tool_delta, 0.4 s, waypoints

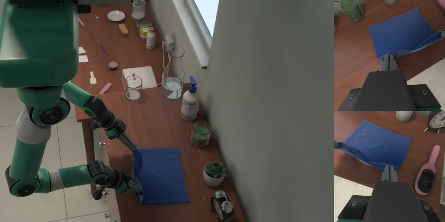R -17 1398 892, 53 80 28, 47 0 -88, 3. L -45 1399 1082, 59 80 -12, -20 0 -98, 3. Base. Camera 2420, 5 74 68, 100 -7 0

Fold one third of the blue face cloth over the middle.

R519517555499483502512 L520483556501484499512 B500500500
